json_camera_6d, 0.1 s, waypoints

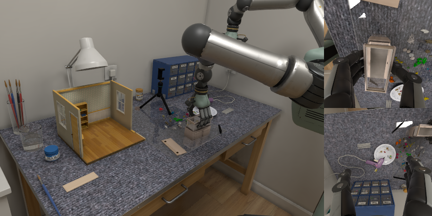R 353 -266 1240, -8 91 41, -71 23 -66, 126, tips 0 -75 145, 23 74 147, 0 74 147, -23 74 147. L 169 63 1091, -5 90 43, -61 -37 70, 44, tips 0 32 145, 23 -30 146, 0 -30 147, -23 -30 147. Camera 573, 8 -91 -41
{"right": {"position": [0.353, -0.266, 1.240], "rotation": [0.696, 0.344, -0.631, -0.714, 0.235, -0.660], "gripper": 0.126, "thumb": [0.000, -0.075, 0.145], "index": [0.023, 0.074, 0.147], "middle": [0.000, 0.074, 0.147], "ring": [-0.023, 0.074, 0.147]}, "left": {"position": [0.169, 0.063, 1.091], "rotation": [-0.790, 0.227, -0.570, -0.611, -0.366, 0.702], "gripper": 0.044, "thumb": [0.000, 0.032, 0.145], "index": [0.023, -0.030, 0.146], "middle": [0.000, -0.030, 0.147], "ring": [-0.023, -0.030, 0.147]}}

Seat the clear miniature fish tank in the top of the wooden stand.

{"right": {"position": [0.353, -0.266, 1.241], "rotation": [0.696, 0.345, -0.630, -0.714, 0.234, -0.660], "gripper": 0.126, "thumb": [0.000, -0.075, 0.145], "index": [0.023, 0.074, 0.147], "middle": [0.000, 0.074, 0.147], "ring": [-0.023, 0.074, 0.147]}, "left": {"position": [0.168, 0.066, 1.090], "rotation": [-0.790, 0.225, -0.569, -0.610, -0.366, 0.702], "gripper": 0.030, "thumb": [0.000, 0.019, 0.141], "index": [0.023, -0.024, 0.145], "middle": [0.000, -0.024, 0.145], "ring": [-0.023, -0.023, 0.145]}}
